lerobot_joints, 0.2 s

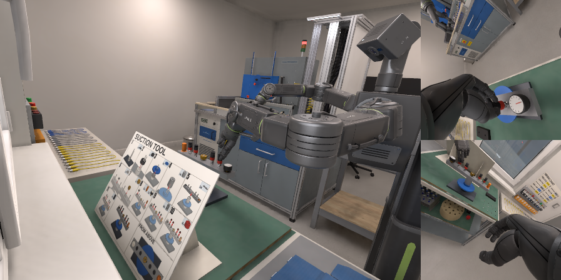R joints 107 50 -108 85 117 -53 -28, 588 -209 1063, 0 0 -100, 57 82 0, 26, tips 13 20 105, 20 59 106, 5 59 105, -8 34 55, -18 32 50. L joints 76 71 -78 116 80 -57 -34, 505 266 1000, 33 28 -90, -34 93 16, 9, tips 13 -27 104, 19 -47 104, 5 -51 105, -8 -36 47, -18 -35 43. Torso joints 740. Base. Camera 155 948 1273, 49 -83 -27, -85 -53 8
{"right_j1.pos": 106.6, "right_j2.pos": 50.4, "right_j3.pos": -107.6, "right_j4.pos": 85.1, "right_j5.pos": 117.4, "right_j6.pos": -52.7, "right_j7.pos": -28.4, "right_grip.pos": 33, "right_thumb_x.pos": 13.0, "right_thumb_y.pos": 19.8, "right_thumb_z.pos": 104.7, "right_index_x.pos": 20.1, "right_index_y.pos": 58.8, "right_index_z.pos": 105.8, "right_middle_x.pos": 5.1, "right_middle_y.pos": 58.8, "right_middle_z.pos": 105.4, "right_ring_x.pos": -8.3, "right_ring_y.pos": 34.1, "right_ring_z.pos": 55.4, "right_little_x.pos": -17.7, "right_little_y.pos": 32.4, "right_little_z.pos": 49.7, "left_j1.pos": 76.3, "left_j2.pos": 71.1, "left_j3.pos": -77.8, "left_j4.pos": 115.6, "left_j5.pos": 80.1, "left_j6.pos": -56.6, "left_j7.pos": -34.2, "left_grip.pos": 11, "left_thumb_x.pos": 13.0, "left_thumb_y.pos": -27.3, "left_thumb_z.pos": 104.3, "left_index_x.pos": 19.3, "left_index_y.pos": -47.2, "left_index_z.pos": 104.5, "left_middle_x.pos": 4.5, "left_middle_y.pos": -50.6, "left_middle_z.pos": 104.9, "left_ring_x.pos": -8.2, "left_ring_y.pos": -36.4, "left_ring_z.pos": 47.4, "left_little_x.pos": -18.5, "left_little_y.pos": -34.9, "left_little_z.pos": 43.3, "t1.pos": 740.3, "forward.pos": 0.0, "left.pos": 0.0, "turn_left.pos": 0.0}

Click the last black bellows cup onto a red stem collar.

{"right_j1.pos": 106.5, "right_j2.pos": 50.3, "right_j3.pos": -107.5, "right_j4.pos": 85.0, "right_j5.pos": 117.5, "right_j6.pos": -52.8, "right_j7.pos": -28.5, "right_grip.pos": 32, "right_thumb_x.pos": 13.1, "right_thumb_y.pos": 19.7, "right_thumb_z.pos": 104.7, "right_index_x.pos": 20.0, "right_index_y.pos": 58.8, "right_index_z.pos": 105.8, "right_middle_x.pos": 5.1, "right_middle_y.pos": 59.0, "right_middle_z.pos": 105.3, "right_ring_x.pos": -8.3, "right_ring_y.pos": 34.1, "right_ring_z.pos": 55.5, "right_little_x.pos": -17.6, "right_little_y.pos": 32.4, "right_little_z.pos": 49.7, "left_j1.pos": 76.3, "left_j2.pos": 71.1, "left_j3.pos": -77.7, "left_j4.pos": 115.4, "left_j5.pos": 80.3, "left_j6.pos": -56.8, "left_j7.pos": -34.4, "left_grip.pos": 0, "left_thumb_x.pos": 14.2, "left_thumb_y.pos": -43.3, "left_thumb_z.pos": 98.3, "left_index_x.pos": 18.5, "left_index_y.pos": -43.3, "left_index_z.pos": 102.7, "left_middle_x.pos": 4.5, "left_middle_y.pos": -44.0, "left_middle_z.pos": 102.5, "left_ring_x.pos": -8.3, "left_ring_y.pos": -36.6, "left_ring_z.pos": 47.2, "left_little_x.pos": -18.3, "left_little_y.pos": -35.0, "left_little_z.pos": 43.7, "t1.pos": 740.0, "forward.pos": 0.0, "left.pos": 0.0, "turn_left.pos": 0.0}
